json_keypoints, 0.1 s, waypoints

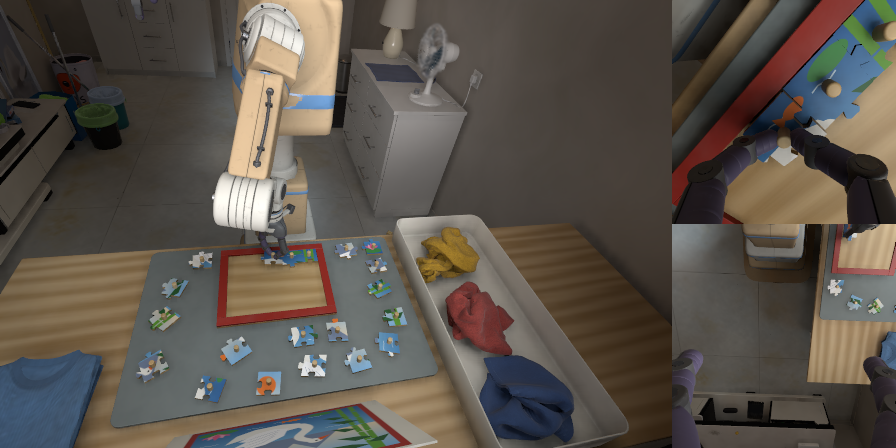R 279 54 616, 0 0 -100, 0 100 0, 126, tips 0 -74 146, 0 74 147. L 39 288 50, 0 0 -100, -71 70 0, 7, tips 0 12 146, 0 -11 146. Base. Camera 59 970 805, -21 -71 -68, -98 19 10
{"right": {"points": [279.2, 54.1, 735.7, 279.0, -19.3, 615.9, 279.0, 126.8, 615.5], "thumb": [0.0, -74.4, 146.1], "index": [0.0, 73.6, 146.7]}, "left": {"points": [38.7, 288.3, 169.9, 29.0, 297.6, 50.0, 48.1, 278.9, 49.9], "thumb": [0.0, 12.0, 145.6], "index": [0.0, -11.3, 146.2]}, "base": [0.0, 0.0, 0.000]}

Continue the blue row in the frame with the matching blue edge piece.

{"right": {"points": [278.9, 53.7, 735.7, 278.8, -19.5, 615.8, 278.8, 126.6, 615.6]}, "left": {"points": [38.7, 288.1, 169.0, 31.3, 295.0, 49.0, 45.6, 281.0, 49.0], "thumb": [0.0, 3.6, 142.6], "index": [0.0, 1.6, 141.3]}, "base": [0.0, 0.3, -0.001]}
